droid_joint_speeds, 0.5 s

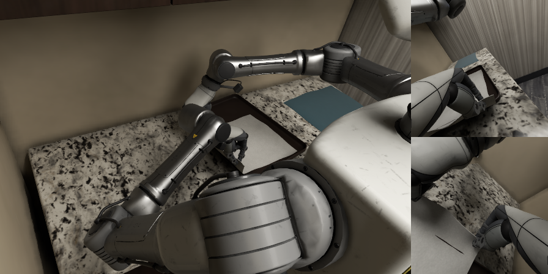R joints 68 39 -74 90 93 -59 -41, 643 -62 77, 5 -16 -99, -15 98 -16, 0, tips 17 42 136, 18 58 136, 7 48 69, -11 46 61. L joints 34 21 -49 116 61 -69 -5, 455 -94 77, -18 -19 -96, -15 98 -16, 0, tips 17 -42 134, 18 -58 134, 7 -48 68, -11 -46 60. Torso joints 879. Camera -47 414 766, 61 -45 -66, -51 -85 11

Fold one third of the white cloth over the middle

[-0.11, -0.16, 0.27, -0.17, 0.28, 0.13, -0.25, 1.00, 0.000, 0.000, 0.000, 0.000, 0.000, 0.000, 0.000, 0.001, -0.002, 0.000, 0.000, 0.000, 0.33, 0.14, -0.07, 0.06, 0.17, -0.60, 0.36, 1.00, 0.000, 0.000, 0.000, 0.000, 0.000, 0.000, 0.000, 0.000, 0.000, 0.000, -0.002, -0.001, -0.003]
